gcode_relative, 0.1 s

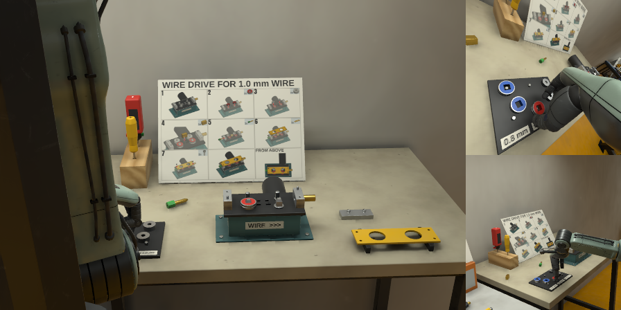R 400 174 38, 0 0 -100, 90 -44 0, 29, tips 20 23 148, 19 90 149, 8 52 89, -14 49 79. Base. Camera -461 -428 699, 85 31 -42, 34 -94 -1

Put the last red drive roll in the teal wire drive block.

G91 G1 X0.2 Y0.2 Z-3.6 A0.0 B0.0 C0.0 S29.0
